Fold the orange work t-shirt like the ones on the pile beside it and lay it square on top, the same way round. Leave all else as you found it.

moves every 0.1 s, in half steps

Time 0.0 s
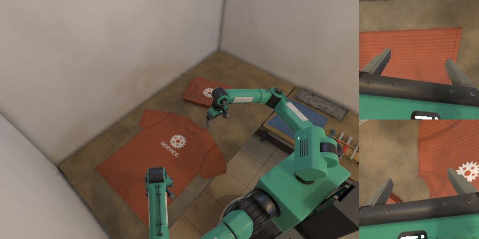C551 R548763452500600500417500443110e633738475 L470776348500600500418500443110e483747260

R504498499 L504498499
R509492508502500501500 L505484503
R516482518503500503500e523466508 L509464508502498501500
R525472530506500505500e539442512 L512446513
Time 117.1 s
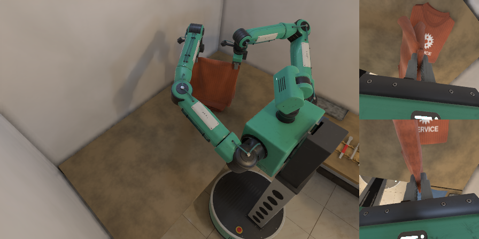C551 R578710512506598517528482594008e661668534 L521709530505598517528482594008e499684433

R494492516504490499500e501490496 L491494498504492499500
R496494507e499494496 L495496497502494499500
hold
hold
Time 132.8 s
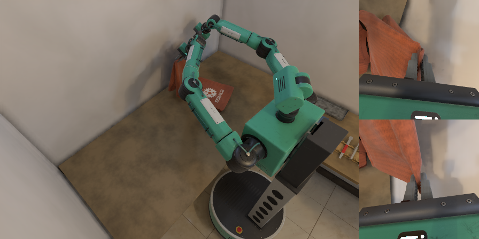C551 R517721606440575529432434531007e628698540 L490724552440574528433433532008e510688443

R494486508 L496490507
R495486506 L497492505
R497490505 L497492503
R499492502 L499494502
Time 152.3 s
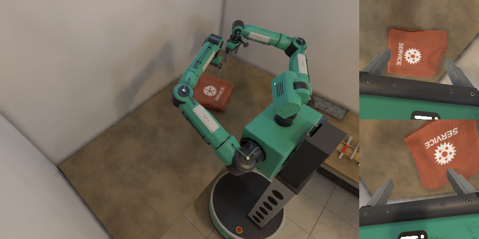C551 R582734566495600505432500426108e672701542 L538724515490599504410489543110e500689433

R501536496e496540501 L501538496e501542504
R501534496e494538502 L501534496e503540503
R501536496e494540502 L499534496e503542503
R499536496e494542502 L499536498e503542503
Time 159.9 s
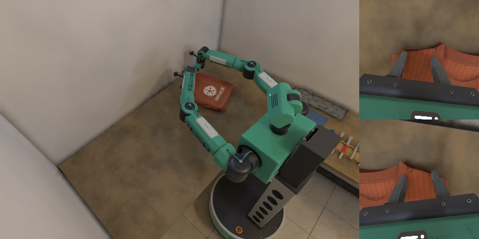C551 R525793600477597511542500591049e612735536 L499793547477597511543500590048e508735447

R505520496 L503518495e506522507
R505520496 L501520496e509520508
R505520496 L501520498e510516507
R505518496 L503520497e511514509
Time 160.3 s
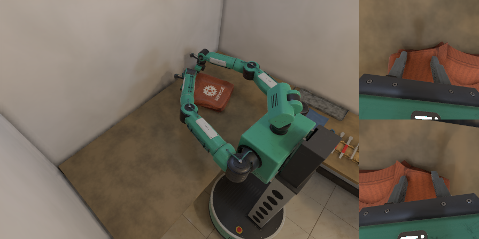C551 R525798600477597511542500591049e613738536 L499798547477597511543500590048e508738447

R505516496 L503516497
R505514494 L503514497
R505516496 L503514497
R505516496499500498500 L502514499
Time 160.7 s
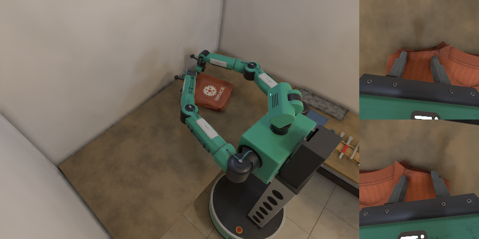C551 R526800600476596512543500591049e613739537 L500800547476596512543500590048e509739447

R503516497
hold
hold
hold
R503514497 L501510498
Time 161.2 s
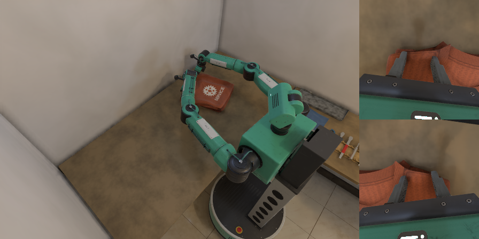C551 R526800600475596511543501590049e613739536 L500800547476596512543500590048e509739448

R503510497 L501508498
R503508497 L502506499
R505504496 L502502499
R505502496
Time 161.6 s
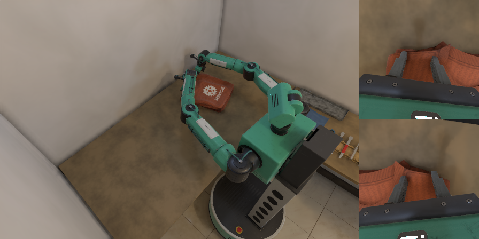C551 R526800600476596511543500590049e613739536 L500800547476597511543500590048e509739448

R503500497 L501500498
hold
R503500497 L501500498
hold
R505500496501500498497
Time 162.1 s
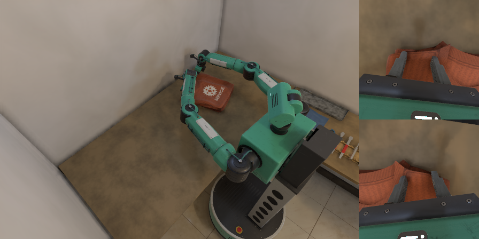C551 R526800600476597511543500591049e613738537 L500800547477597511543500590048e509739447

R503500497499500498509
R503500497500500500500
hold
hold
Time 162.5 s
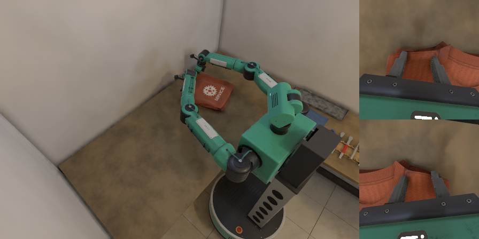C551 R526799600476597511543500590048e613738537 L500800547477597511543500590048e509739447

R501500496501500498496 L502500499500500500496
R500500494501500498490 L502500501500500500490
R500500494500500500500
R500500494500500500497 L502500501502500499497
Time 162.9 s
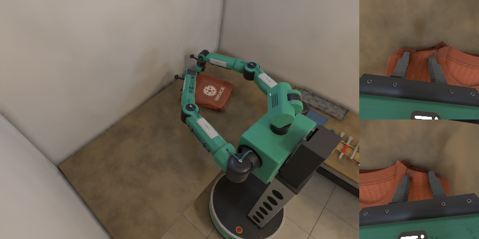C551 R526799599477597511543500590039e613738537 L500800547476597511543500590038e510739448

L503500503
R500500494500500500496 L502500501500500500495
R500502492 L504500501
R500502492500500500495 L504500501502500499496
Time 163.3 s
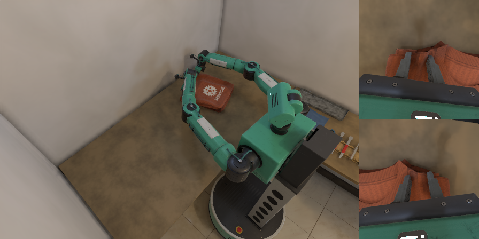C551 R526800599477597511543500590032e614738537 L500800548476597511543501590031e511739449

R500500492 L502500501502500499500
R500500492502500499496 L501500502500500500495
L502500501
R500500494500498500495 L502500501502500499496
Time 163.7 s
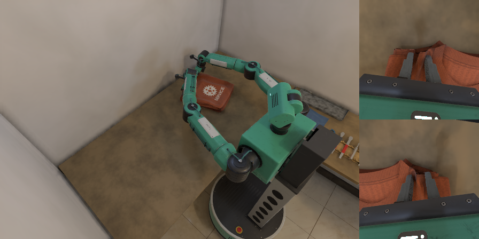C551 R526799598477597512543499590024e614738537 L501800549476597511543501590023e512739450

R498500492 L502500501
R498502492500500500496 L502500499500500500496
R497502490 L502500501
R498500492500500500495 L502500501502500499495
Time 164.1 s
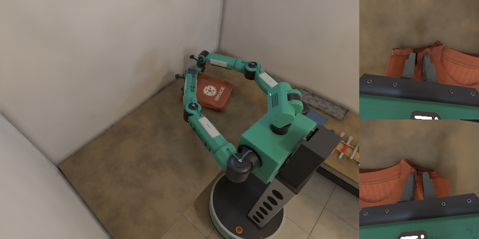C551 R525800597477597511543500590016e615738537 L501800550476597511543501590016e514740450

R498500492 L502500499502500499500
R498500492499500498496 L499500498500500500497
R498500492 L502500499
R498500492500500500497 L502500501500500500497
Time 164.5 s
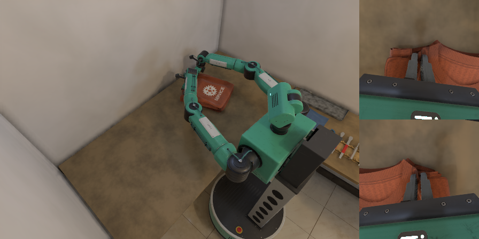C551 R525800597477597511543500590008e614738537 L502800550476597511543500590007e514740451

R497500490
R497500490 L502498499
R497500490 L502498499
R497500490 L502500499
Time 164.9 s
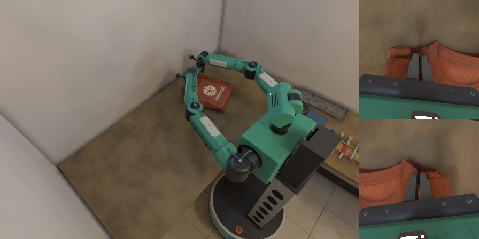C551 R525800596477597511543500590005e615737537 L502800551476597511543500590004e516740452

R498500492500498500490 L502500499502500499490
hold
hold
hold
hold
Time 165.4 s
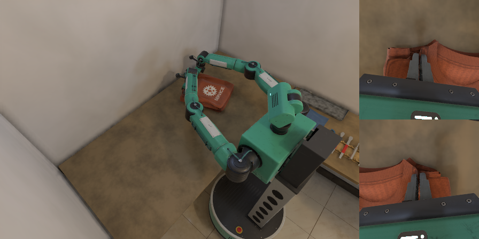C551 R525800596477597511542500591005e615737537 L502800551477597511543500590003e516740452

R500492494501500504500 L501490496503500503500
R502484493500500508500 L503480495506500505500
R504476493501498510500 L505474494508502506500
R506474492501498510500 L506474492508502506500
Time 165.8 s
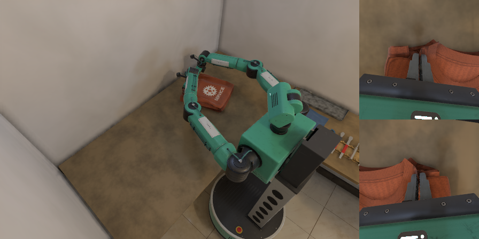C551 R525797595473595511542501591005e620736539 L503797551473595515544498590003e512738450

R506472492501498510500 L506474492508502506500
R506474492501498512500 L507474494508500506500
R508474493501498512500 L508474493509500508500
R510474493501500512500 L510476491509502510500e487482491
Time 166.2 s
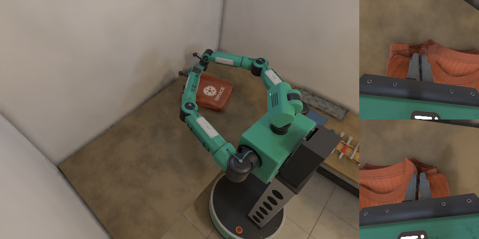C551 R526792594465593512540504591005e628734542 L504792550468593521544495589003e507734447

R512476490502498514500e534492509 L510478491509502510500e490478493
R512478490504498513500e538494508 L510476491509502510500
R514476492504498513500e538500508 L512476490510502512500
R514478492503498516500e542502507 L514480490508502512500
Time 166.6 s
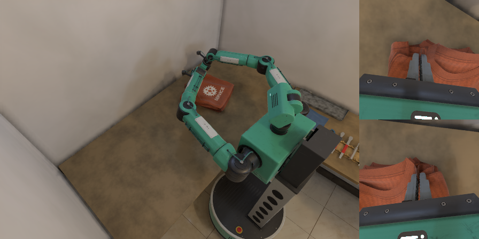C551 R529788593455588513539506592005e638733544 L507787549461588528547493588003e504729444

R516478491503498516500e542504507 L515480487508502512500
R518480489504498515500 L517478487510502512500
R519478486504498515500 L519478486512502511500
R519476486503496516500 L519478488512502513500
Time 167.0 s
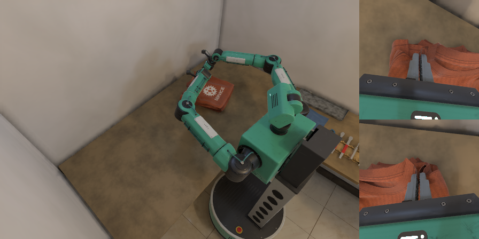C551 R533783592445582515537508593005e649733546 L510783547454582534549491587003e502725442

R521474486503496518500 L521476488510502514500
R523474487505498517500 L523474487510502514500
R525470486504498515500 L523470485510502512500
R525466484504498513500 L525468484510502512500
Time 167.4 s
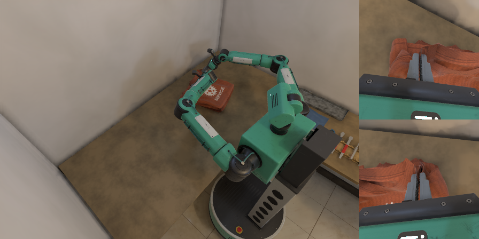C551 R538778589435574516534510594005e661733546 L515777545446574541551490585003e502720441

R527464484504498513500 L526468482507502510500
R527466484503496512500 L528468481507502508500
R518478489 L518478489504502505500
L505492494
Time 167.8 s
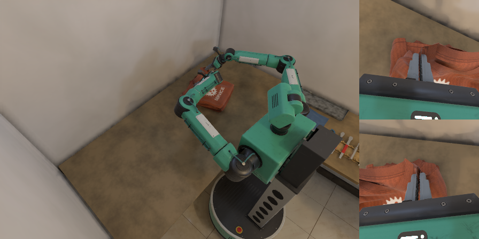C551 R543772587429568516531510594005e670733545 L521772542442568545553489584003e503716440

hold
hold
hold
hold
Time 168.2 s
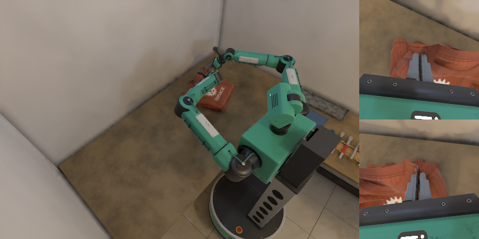C551 R543772587429569516531510594005e669733545 L520772542442568545553489584003e503716440

L501496498
hold
hold
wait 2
R516480489502500506500 L516482489504500505500
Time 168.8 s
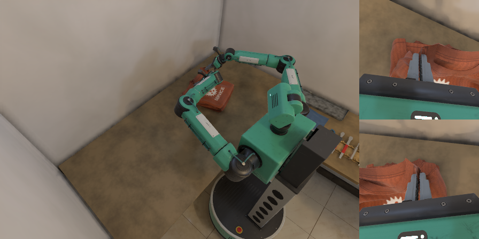C551 R543772587429568516531510594005e670733545 L521771542442568545553489584003e503716440

R530464483503498512500 L530464483507502508500
R539454478504498513500 L540456480507502510500e517466501
R538456479503496512500 L538456479507502510500e518470503
R536458479503496512500 L536458479507502510500e518474503
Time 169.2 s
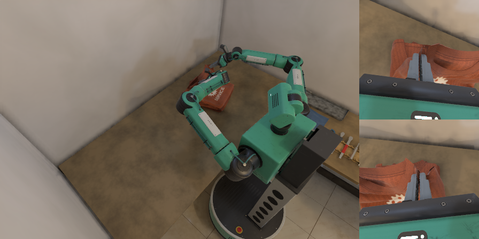C551 R551763583423561517529510595005e681733543 L529762538438560550555489583003e506709440

R536458479503498512500 L536460479507502510500
R537456477503498512500 L538458479507502510500
R537456477503496512500 L538456479507502510500
R536458479503496512500 L538460479507502508500
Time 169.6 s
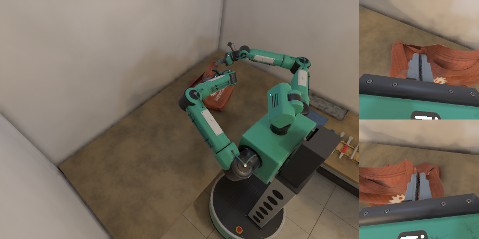C551 R559754579417554517526510596005e691733540 L537754534434553554558489581003e509703440

R536462479503498510500 L536462481506502507500
R536462479502498508500 L534462482504502505500
R536460479502498506500 L534462480504502505500
R534460480502498506500 L533462478504502505500
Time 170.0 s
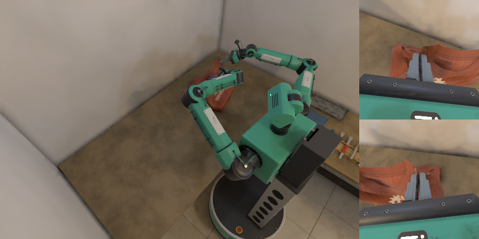C551 R567746575414549517525510596005e700734536 L545746531433548556559489580003e513698440

R532462480502498506500 L534460480504502505500
R532464480502498506500 L534462480504502505500
R532464480502498506500 L534464480504500505500
R532464480502498506500 L534466480504500505500
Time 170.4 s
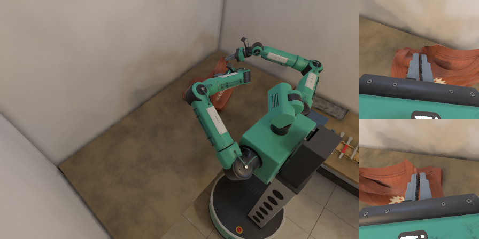C551 R574738572412545516523510597005e707734532 L552738527432544558560490579003e517693440

R532468480502498506500 L532470480504502505500e525478501
R532472480502498506500 L532472482504502505500
R532474480502498506500 L530474483504500505500
R532476480502498506500 L532478480503500503500
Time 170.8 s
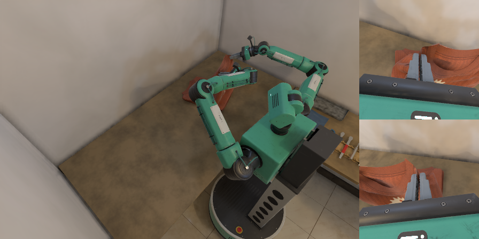C551 R582733568410541516522510597005e714735528 L559733524430540560561490578003e522689440

R530478483 L532482480503502503500
R530480481502500501500 L530482481
R530482481502500501500 L530482483501500502500
R530484481501500504500 L530484483501500502500e533476499
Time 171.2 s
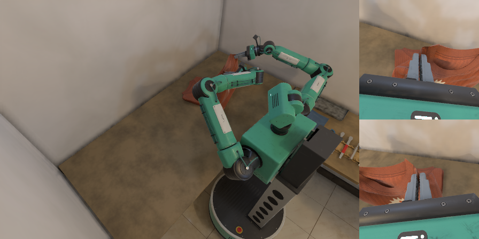C551 R588729565409539516521509597005e720735523 L566729521430538560562491578003e527686440

R528486483 L528488483502500501500e539464491
R527486484 L526488482502500501500e533472492
R525488484 L524488483501500502500
R523490485501500502500 L521490486e525488501
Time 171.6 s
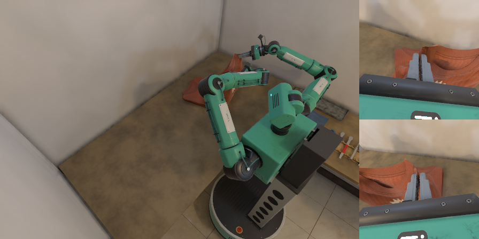C551 R594727562409538516521509597005e725736519 L572727518430537561562491578003e533680439

R519492488 L519492488501500502500e527486498
R512492490 L514494492e518490499
hold
L497498497
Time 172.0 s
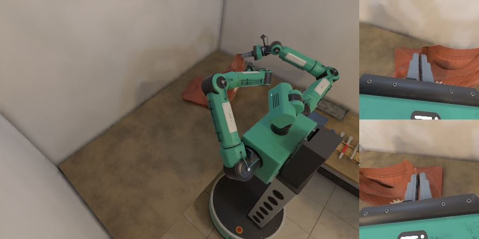C551 R596726561409537517521509597005e727737517 L574727517429536561562491578003e537678438

hold
hold
hold
hold
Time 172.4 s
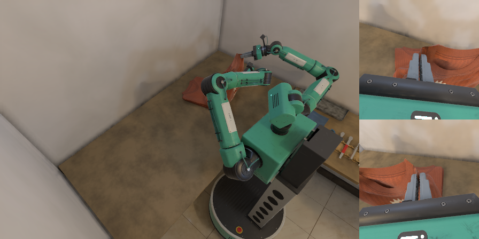C551 R596726561409537517521509597005e727737517 L574727517429536561562491578003e537678438

R499498496498500494500 L499498498498500494500
R497500497497500488500 L498500499495500489500
R496498499496500485500 L494500500491500484500
R494498500493500483500 L493500498491498482500
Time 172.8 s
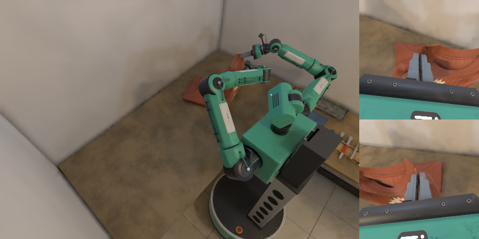C551 R596727562412545515522510597005e725736519 L573727517433545558561489579003e534679438

R494500500492502479500 L495500497491498482500
R495500497491502478500 L496500499490500480500
R495498497491502476500 L496498499488500479500
R495498497491500476500e466476525 L494498500487500477500
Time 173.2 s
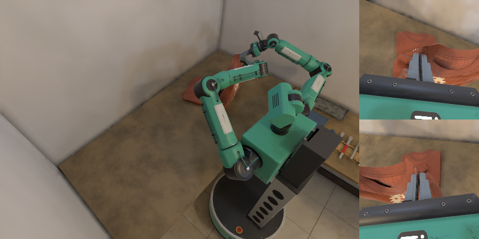C551 R595727562421561513525513596005e718733525 L572727518440560553558487580003e528682438

R496498499490500474500 L496500499486498475500
R496496499488502474500 L496500499486498475500
R496498499488502474500 L496498499486498475500
R496498499490502472500 L494498500486500475500
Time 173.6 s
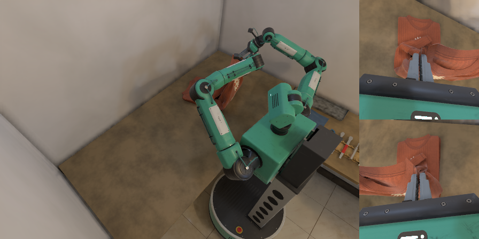C551 R594727563435575508529515594005e709728530 L571727518453576545555485582003e523687438

R495498497490502472500 L495498497486500475500
R495498497490502474500 L495498497486498475500
R496496499490502474500 L496498499487498477500e485518504
R498496499490500474500 L498498499487498477500
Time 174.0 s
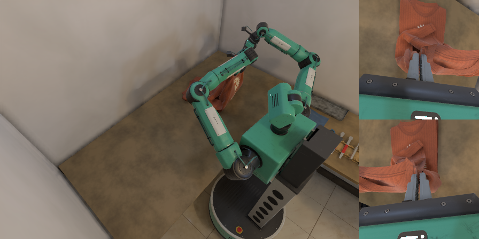C551 R593727563452587502533516593005e699722535 L570727519467587537551484585003e518691439

R497498497489500476500 L497496497489498476500
R497496497491502478500 L497496497489500478500
R498494499492502479500 L498498499488500481500
R498496499492502481500 L498498499491498482500
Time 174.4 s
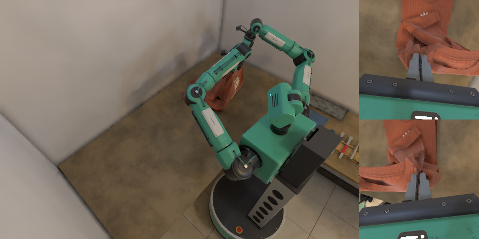C551 R592727563466594496537517591005e690717538 L570727519482594528547483586003e515695439

R499498498493500483500 L499498498492498486500
R499496496496500487500 L499496496494500487500
R499496496498500492500 L501496496496500493500
R499496496
